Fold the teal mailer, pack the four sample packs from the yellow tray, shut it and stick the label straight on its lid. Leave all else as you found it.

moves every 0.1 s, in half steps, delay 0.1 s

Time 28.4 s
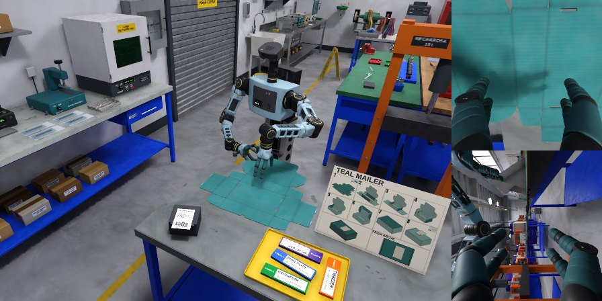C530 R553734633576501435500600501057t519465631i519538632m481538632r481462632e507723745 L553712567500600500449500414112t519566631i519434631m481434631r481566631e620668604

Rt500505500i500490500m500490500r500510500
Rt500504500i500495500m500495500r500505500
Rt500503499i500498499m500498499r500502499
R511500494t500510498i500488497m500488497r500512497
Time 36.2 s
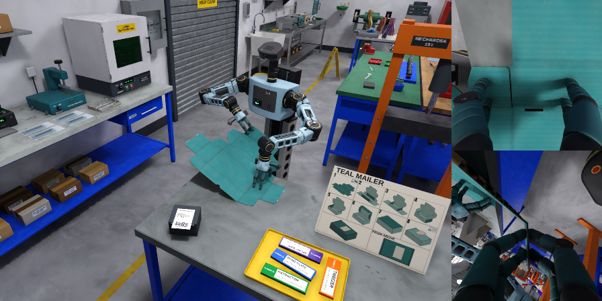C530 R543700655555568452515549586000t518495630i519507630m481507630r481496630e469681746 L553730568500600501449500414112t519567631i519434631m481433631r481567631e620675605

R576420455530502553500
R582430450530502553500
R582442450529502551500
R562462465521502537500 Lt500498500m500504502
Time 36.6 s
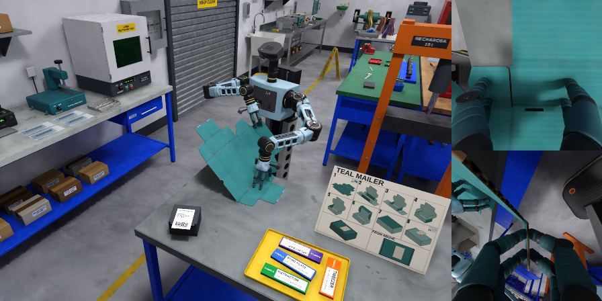C530 R556687647529590467502534594000t518495630i519507630m481507630r481496630e483656712 L553730568500600501449501414112t519566631i519434631m481433631r481566631e620675605

R533484483509500520500
R486514510493500493500
R447540530482500471500
R426560546474502458500 Lt500497501
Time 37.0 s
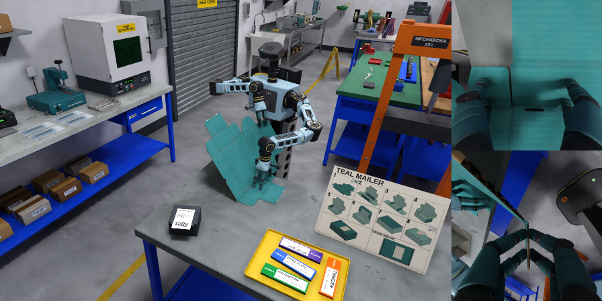C530 R557687647528590467501534594000t518495630i519507630m481507630r481496630e484655711 L553730568499600501449501414112t518566630i519434631m481434631r481566631e620675605

R422572547473502453500i500460464m500458463r500537469 L500512502
R427580544471500451500 L500506502m500504501
R433586541471500451500 L500496502i500504501
R438592537471500449500 L500478502
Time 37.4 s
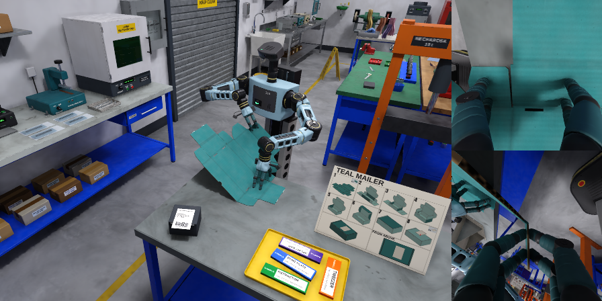C530 R547696653548575455511546588000t518495630i519507630m481507630r481495630e472670730 L553730568500600501449501414112t518566631i519434631m481434631r481566631e620675605

R444598534471500449500 L498460500t500499502
R453604531471500449500 L500440500t500501500i500501500m500501500r500499500
R459610528471502451500 L502430502i500498499m500498499r500501499
R464616525471502451500 L503434505t500501499i500497499m500497499
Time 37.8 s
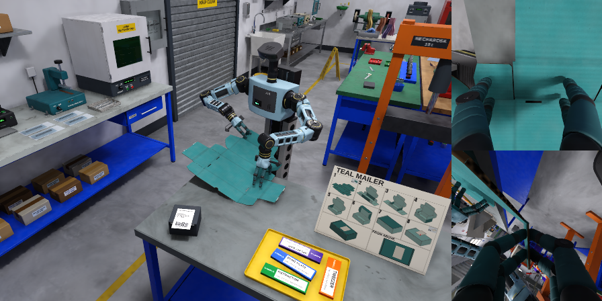C530 R537714658569546444527554579000t519495630i519507630m481507630r481495630e473691761 L553722567500600500449500414112t518565632i519437632m481437632r481564631e620672604

R471614520473504453500 L504446503
R480584515479504466500 L502466500t500501500r500501500
R491546509
hold
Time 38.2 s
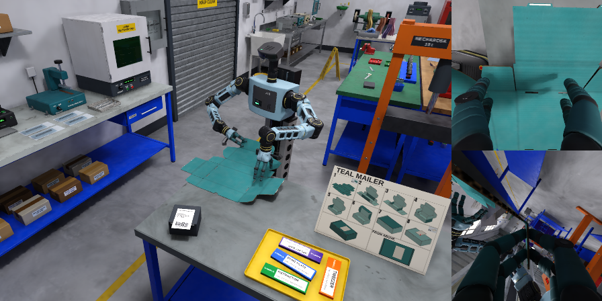C530 R533728660576524439540556572000t519495630i519507630m481507631r481495630e481703769 L553715567500600500449500414112t518566631i519434631m481434631r481566631e620670604

hold
hold
hold
Rt500515492i500476485m500475485r500521487 L471492520495534503500t500488500i500512500m500512500r500488500
Rt500501500i500501500m500501500r500500501 L442486536491568507500
